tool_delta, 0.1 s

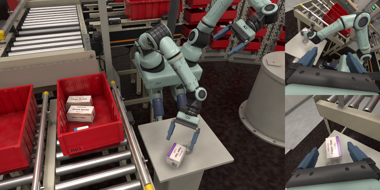R 164 694 583, -36 67 -65, -87 0 49, 94. L 356 371 855, -81 55 -19, -44 -37 82, 94. Camera 787, 0 60 80, 100 0 0

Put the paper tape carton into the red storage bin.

R498500504500500500500
